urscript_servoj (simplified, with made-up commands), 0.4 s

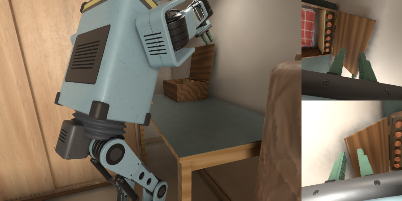R joints 139 -3 -108 36 -94 87 -20, 716 -108 1177, 47 -32 -82, -67 47 -57, 26. L joints 129 15 -60 46 78 -88 -93, 710 130 1252, 49 -33 -81, 66 -46 59, 29. Torso joints 425. Base. Camera -419 -574 1073, 71 66 -24, 67 -74 -6
right: servoj([2.4256, -0.0591, -1.8841, 0.6258, -1.6331, 1.5241, -0.3413])
right: rq_move(196)
left: servoj([2.2547, 0.2535, -1.0493, 0.8097, 1.3655, -1.5310, -1.6173])
left: rq_move(189)
set_torso([0.425])
set_base([0.000, 0.000, 0.0000])

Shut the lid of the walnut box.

right: servoj([2.3970, -0.0507, -1.8933, 0.6244, -1.6442, 1.4952, -0.3405])
set_base([0.000, 0.000, 0.0004])
